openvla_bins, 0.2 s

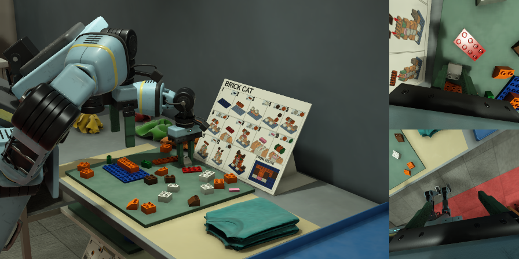R -166 10 1488, 1 95 31, 38 28 -88, 110. L -30 100 2191, 1 95 31, -79 20 -58, 31. Base. Camera 1613, -1 -95 -31

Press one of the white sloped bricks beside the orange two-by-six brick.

128 128 128 128 128 128 255 116 112 120 128 152 136 0 128 128 128
